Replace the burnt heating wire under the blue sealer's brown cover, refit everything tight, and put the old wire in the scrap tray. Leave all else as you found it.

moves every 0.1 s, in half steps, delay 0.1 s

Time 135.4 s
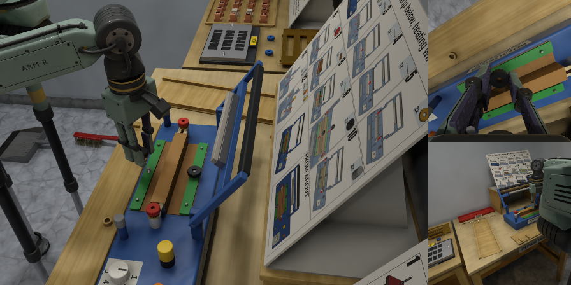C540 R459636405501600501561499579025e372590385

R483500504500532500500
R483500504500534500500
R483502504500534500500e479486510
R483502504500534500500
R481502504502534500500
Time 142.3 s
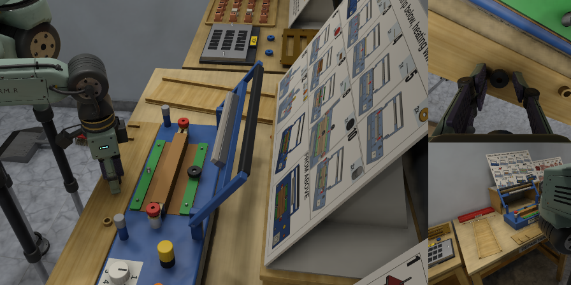C540 R440661410500600500528500404039e353587392

R500484502
R500482500
R502480498500502500500
R502478500500504500500
R500478500500508500500
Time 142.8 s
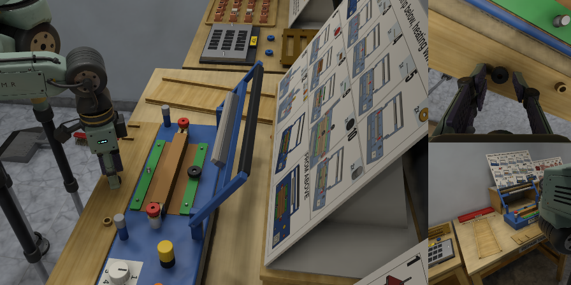C540 R440657411500600500528500404039e352586393

R500478498500516500500
R500474498500522500500
R500472500500526500500
R500472502500528500500e499492504
R500470500500530500500e500506498
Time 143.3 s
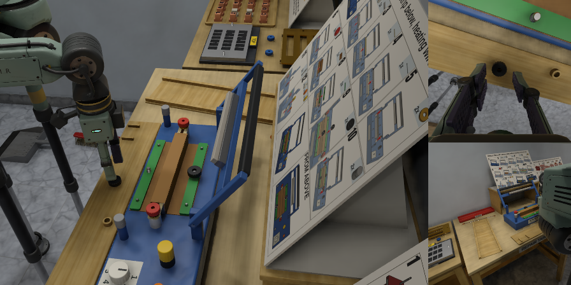C540 R440650411500600500512500401039e352582394

R500468500502532500500
R500468500502532500500
R500468500500532500500
R506470499500532500500e506492499
R513472497500534500500e517506489
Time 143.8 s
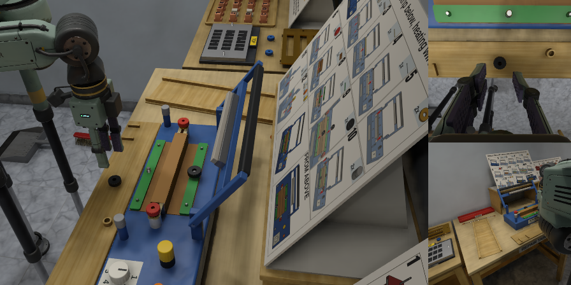C540 R440641411500600500482500402039e351580396

R522478495500534502500
R528486494500534502500
R532492495500534500500e533498489
R534496493500536498500e535516481
R537498492500536498500
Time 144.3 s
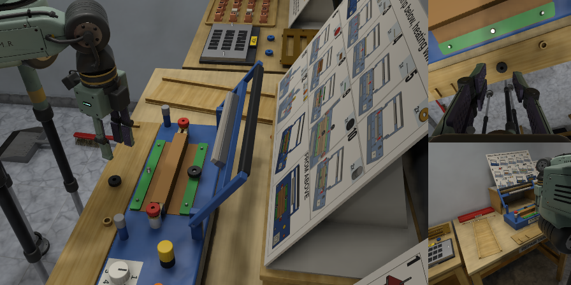C540 R447636409500600500451500413039e358578393

R537500492500534500500
R537498492500536500500e537502490
R537496492500536500500e538516486
R537496492500536500500
R536496494498534500500
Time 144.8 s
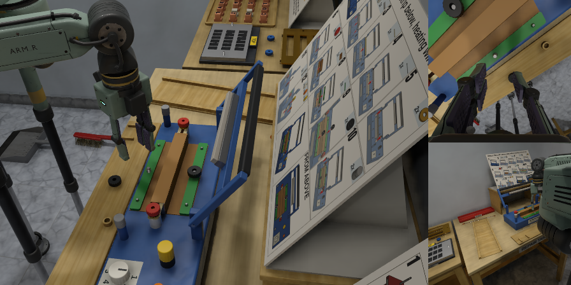C540 R457635407500600501424500435039e368580389

R536496494498536500500e537502492
R534498493500534500500e536520485
R534498495500534498500
R534498495498534500500
R534498493500532500500
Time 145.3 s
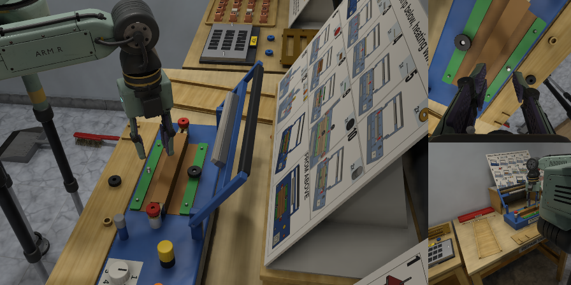C540 R467634405500600500407500463039e378580387

R534500493500532498500
R532500493500532498500e529508496
R530498494498530500500e530520492
R530498494500528500500
R530500494500528500500
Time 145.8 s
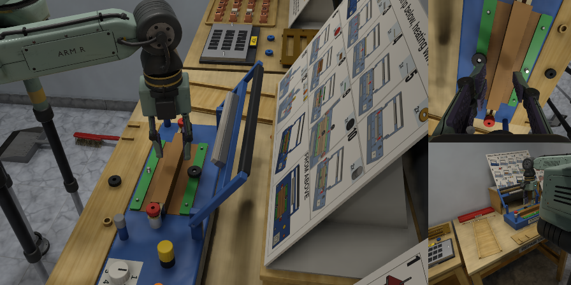C540 R476634404500600500400500493039e387581387

R528502494500528500500
R526506495498526500500
R519512496498524500500
R513516497500522498500
R511516496500516498500
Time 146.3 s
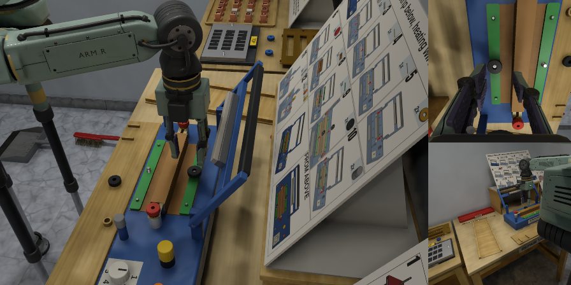C540 R483635402500600500402500519039e394580387

R509518498500508500500
R504518501
R502516500
R502510500
hold
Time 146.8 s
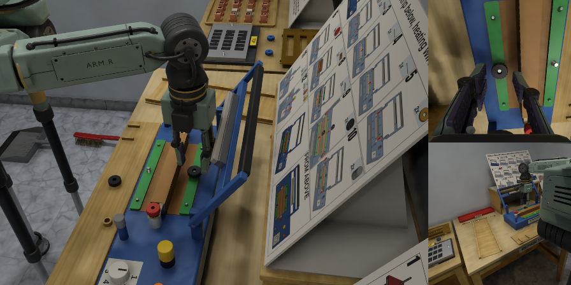C540 R485640402500600500404500526039e396582386

hold
hold
R498504500500500500495
R498510498
R498516498
R498520498
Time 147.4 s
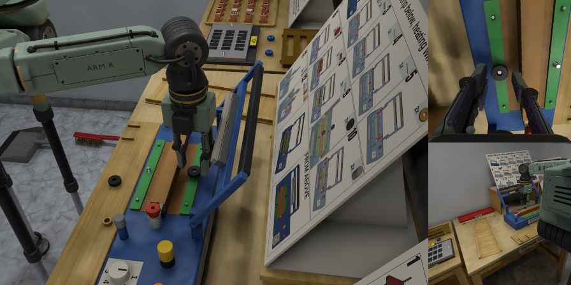C540 R485642401500600500404500526034e396583386

R498518498
R498512498e496498499
R498506500
hold
hold
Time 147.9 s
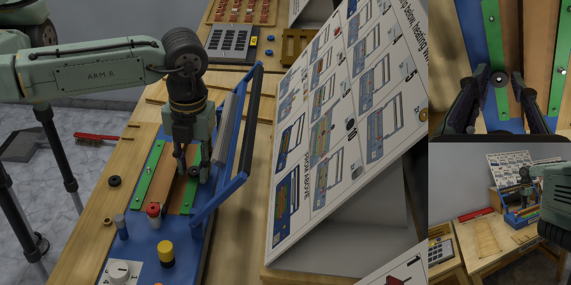C540 R484645401500600500404500526034e395584386

hold
R500500500500500500466
hold
hold
hold
hold
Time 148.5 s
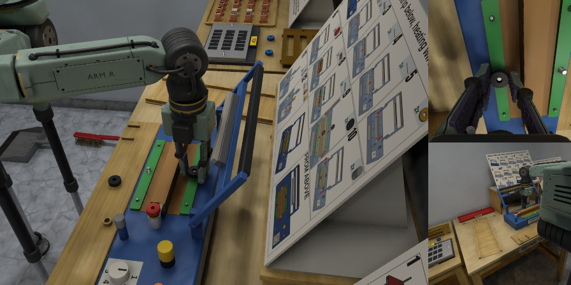C540 R484646401500600500404500526026e395584386

hold
R500500500
hold
hold
hold
